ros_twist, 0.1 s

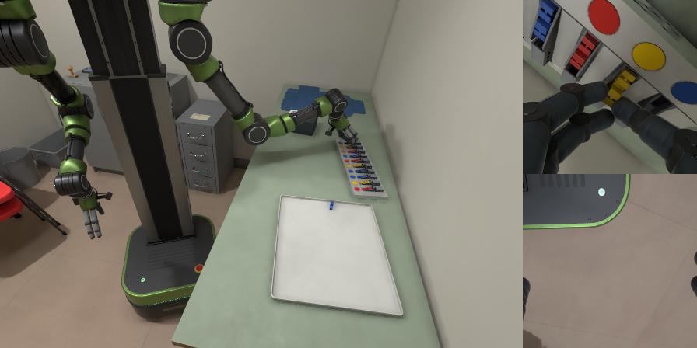R 116 -214 652, 15 3 -99, 98 9 15, 126, tips 0 -75 146, 12 74 147, -12 74 147. L 66 879 864, 31 58 -76, -89 -10 -44, 0, tips 0 10 145, 12 -10 147, -12 -3 144. Base. Camera 960 204 1476, -76 22 -62, 25 97 3

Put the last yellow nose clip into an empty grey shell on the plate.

right_twist: {linear: {x: 0.000, y: 0.000, z: 0.000}, angular: {x: 0.00, y: 0.00, z: 0.00}}
right_gripper: {position: 0.126}
right_thumb: {thumb_x: 0.000, thumb_y: 0.000, thumb_z: 0.000}
right_index: {index_x: 0.000, index_y: 0.000, index_z: 0.000}
right_middle: {middle_x: 0.000, middle_y: 0.000, middle_z: 0.000}
left_twist: {linear: {x: 0.010, y: 0.009, z: -0.016}, angular: {x: -0.62, y: 0.34, z: 0.07}}
left_gripper: {position: 0.000}
left_thumb: {thumb_x: 0.000, thumb_y: 0.011, thumb_z: 0.010}
left_index: {index_x: 0.000, index_y: -0.010, index_z: 0.005}
left_middle: {middle_x: 0.000, middle_y: 0.000, middle_z: 0.000}
cmd_vel: {linear: {x: 0.000, y: 0.000}, angular: {z: 0.00}}
